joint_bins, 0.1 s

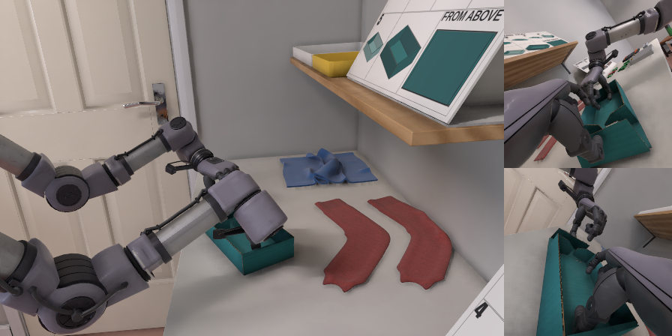R joints 29 -8 82 41 -80 -56, 617 -56 19, 17 30 -94, 44 83 34, 41, tips 16 8 114, 24 84 119, 5 44 74, -11 40 66, -27 38 59. L joints 35 2 76 67 -87 -66, 613 73 62, 12 -51 -85, -19 83 -52, 39, tips 18 -10 117, 24 -85 119, 5 -44 74, -11 -40 66, -27 -37 59. Torso joints 363. Base. Camera 264 -751 490, 42 84 -35, 88 -47 -6

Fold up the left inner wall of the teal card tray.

128 128 128 128 128 128 138 128 128 128 128 128 128 128 128 128 128 128 128 128 128 128 129 125 124 125 129 125 106 127 128 128 128 128 128 128 128 128 128 128 128 128 128 128 128 128 128 128
